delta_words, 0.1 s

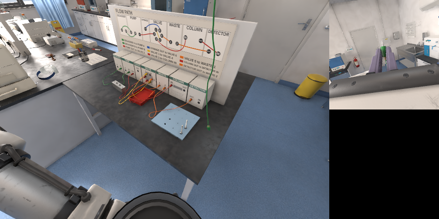R 74 -190 311, 82 -21 53, 54 1 -84, 11. Base. Head -8 44. Camera 659, 0 69 72, 100 0 0

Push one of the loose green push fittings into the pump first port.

R away 1 close 11 B503502499
